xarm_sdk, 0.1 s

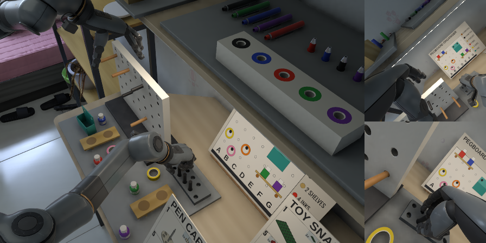R 732 -175 64, 0 0 -100, 99 11 0, 27, tips 17 25 124, 25 68 125, 6 69 125, -13 40 67. L 630 -37 432, 0 0 -100, -100 0 0, 96, tips 17 13 122, 29 -106 123, 6 -107 125, -18 -107 121. Camera 476 -727 921, 30 62 -73, 90 -44 0
right.set_servo_cartesian([732.1, -175.1, 64.4, -179.9, 0.2, 96.5])
right.set_gripper_position(242)
right.move_thumb(17.0, 24.6, 123.8)
right.move_index(25.5, 68.4, 124.9)
right.move_middle(5.6, 68.6, 124.5)
right.move_ring(-13.1, 39.8, 66.8)
left.set_servo_cartesian([630.2, -37.4, 432.5, 180.0, 0.0, -89.9])
left.set_gripper_position(850)
left.move_thumb(16.9, 12.6, 122.0)
left.move_index(29.1, -106.0, 123.5)
left.move_middle(5.6, -106.9, 124.6)
left.move_ring(-18.0, -107.0, 121.0)

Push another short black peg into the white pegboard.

right.set_servo_cartesian([732.1, -175.3, 64.5, -180.0, 0.2, 96.5])
right.set_gripper_position(177)
right.move_thumb(17.0, 29.6, 123.8)
right.move_index(25.0, 63.4, 124.9)
right.move_middle(5.6, 64.6, 124.5)
right.move_ring(-13.2, 39.8, 66.9)
left.set_servo_cartesian([630.2, -37.5, 432.5, 180.0, 0.0, -90.0])
